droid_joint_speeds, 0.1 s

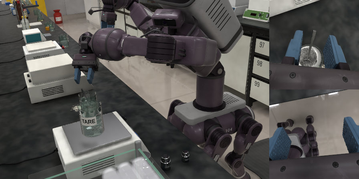R joints 100 127 -22 134 -56 91 -130, 522 -330 226, 19 0 -98, 0 -100 0, 94. L joints 149 63 -92 100 64 -113 117, 816 205 171, 41 65 -63, 85 -53 1, 40. Torso joints 41. Camera 1030 1216 574, -35 -84 -42, -91 42 -7

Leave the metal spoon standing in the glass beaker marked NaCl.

[-0.02, -0.03, 0.03, 0.00, -0.01, 0.01, 0.02, 0.00, 0.11, 0.22, 0.30, -0.06, 0.55, 0.01, -0.19, 0.58, 0.002]
